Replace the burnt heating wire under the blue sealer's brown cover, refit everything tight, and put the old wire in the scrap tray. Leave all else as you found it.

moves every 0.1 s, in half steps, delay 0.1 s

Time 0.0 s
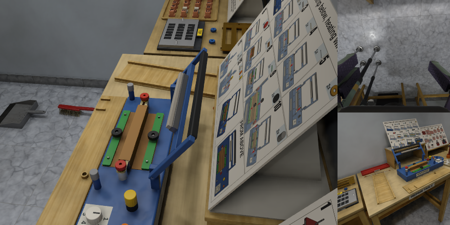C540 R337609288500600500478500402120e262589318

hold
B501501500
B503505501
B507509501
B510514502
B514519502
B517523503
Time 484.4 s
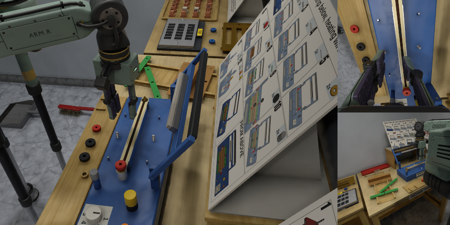C540 R468629403500600501594501467034e380579387

R501500467498536500500
R499500467500536500500
R497500467500538500500e492490507
R499500467500536500500
R501498469500536500500
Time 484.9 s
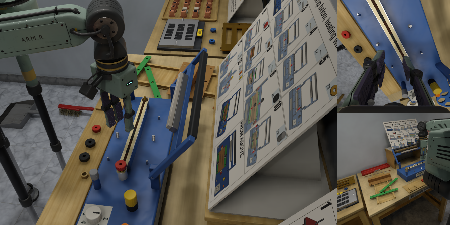C540 R468630394499600500577501436034e378577388

R500498471500536500500e497504497
R498500471498534500500e498518491
R500500471498534500500
R502500472500534500500
R502500474500532500500
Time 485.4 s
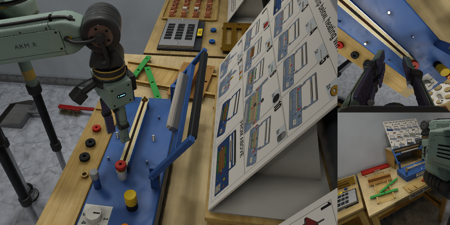C540 R468629386500600500551500414034e378579387

R499500475500532500500
R499500475500530500500
R502500474498528500500
R501500476498530500500e503488505
R501500476500530500500
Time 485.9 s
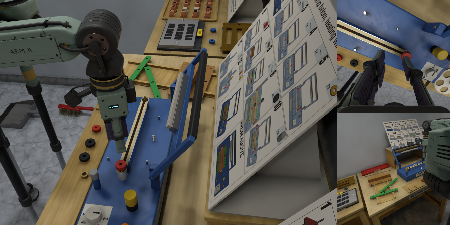C540 R468629379500600500524500403034e378578388

R501500478500526500500
R501502478500524500500
R500506480500524500500
R499510485500522500500
R500514492498522500500
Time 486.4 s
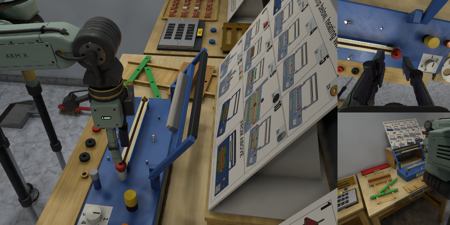C540 R468630373500600501500501400034e379577388

R501516496498520500500
R500516500500510500500e498520491
R500514500
Re499518494
R500502498
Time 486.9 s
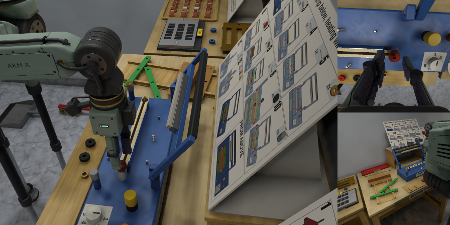C540 R468634372500600500489500401034e379580387

hold
R500500500
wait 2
R500504500
R500510500
R500516500
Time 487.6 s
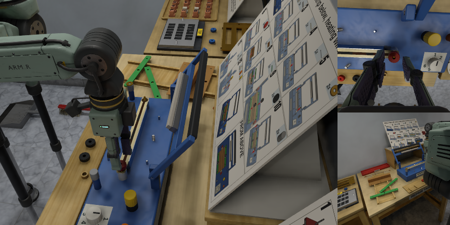C540 R468635372500600500489500401034e379582386

R500518498
R500516498
R502514500
R502508500500502500500
hold
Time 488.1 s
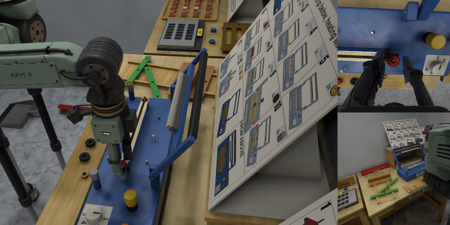C540 R468639372500600500489500401034e379584385

hold
R500500500500500500466
hold
hold
hold
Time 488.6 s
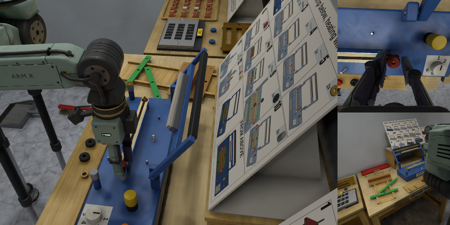C540 R468639372500600500488500401026e379584385

hold
hold
hold
hold
hold
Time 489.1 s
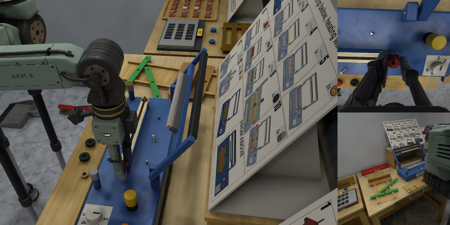C540 R468639372500600500488500401023e379584385

hold
hold
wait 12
R500500500500492500500
R500500500500480500500
R500500500500472500500
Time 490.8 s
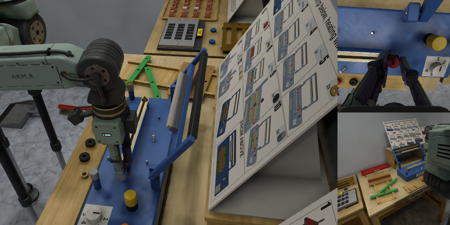C540 R468639372500600500492500400022e379585385

R500500500500468500500
R500500500500468500500
R500500500500470500500
R498500500500470500500
R498500500500470500500
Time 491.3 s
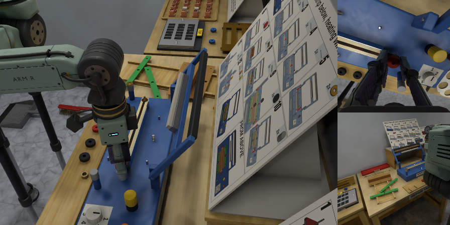C540 R468639372500600500521500402022e379587385

R498500500500470500500
R500500500500470500500
R500500500500470500500
R500500500500468500500
R500500500500468500500
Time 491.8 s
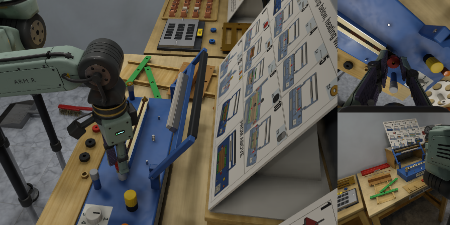C540 R468639372500600500548500412022e380590384

R500500500500470500500
R500500500500470500500
R500500500500470500500
R500500500500470500500
R500500500500470500500
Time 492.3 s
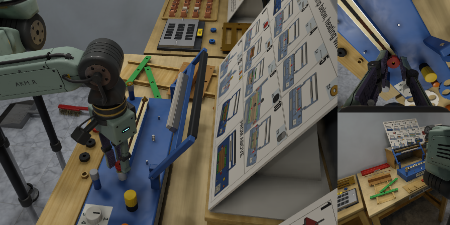C540 R468639372500600500571500430022e380592383

R500500500500476500500
hold
hold
R500500500500496500500
R500500500500470500500
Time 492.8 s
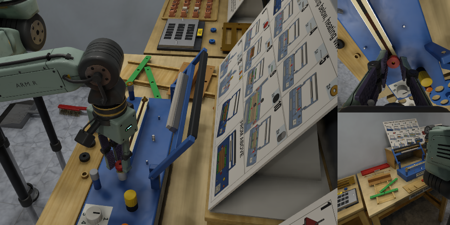C540 R468639372500600500580500440022e380594383

R500500500500444500500
R500500500500434500500
R498500500500432500500
R498500500500432500500
R500500500500432500500
